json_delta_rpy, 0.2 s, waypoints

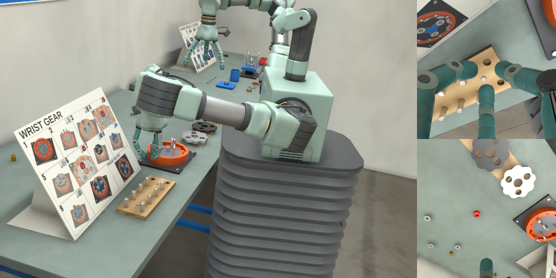R 311 -419 295, 0 0 -100, 0 100 0, 142, tips 0 -82 147, 71 41 147, -71 41 147. L 438 53 96, 0 0 -100, -28 -96 0, 22, tips 0 19 147, 16 -10 146, -16 -9 147. Base. Camera 262 1250 676, 0 -92 -39, -99 -4 11

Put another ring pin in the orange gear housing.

{"right": {"position": {"x": 0.1, "y": -0.1, "z": 0.1}}, "left": {"position": {"x": -4.7, "y": 46.0, "z": -13.7}, "rotation": {"roll": 0.2, "pitch": 0.3, "yaw": 0.5}, "grip": 0.16, "thumb": {"thumb_x": 0.0, "thumb_y": 0.3, "thumb_z": 0.1}, "index": {"index_x": 0.2, "index_y": -0.1, "index_z": -0.1}, "middle": {"middle_x": -0.1, "middle_y": -0.1, "middle_z": 0.0}}, "base": {"forward": 0.0, "left": -0.2, "turn_left": 0.0}}
